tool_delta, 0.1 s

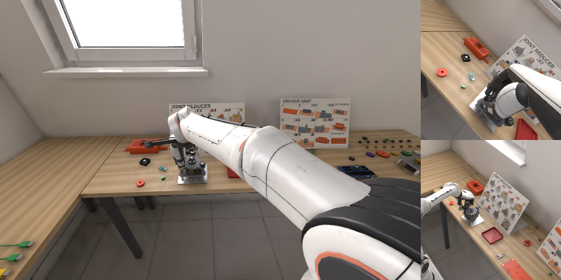R -129 472 518, 0 100 0, -31 0 95, 15, tips 21 50 176, 33 88 177, 9 85 177, -14 58 81, -31 59 74. Base. Camera 586, 0 56 83, 100 0 0

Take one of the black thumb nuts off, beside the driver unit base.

R499500499499501477485t502513496i499492498m500491497r500502498l500500499 B500500500
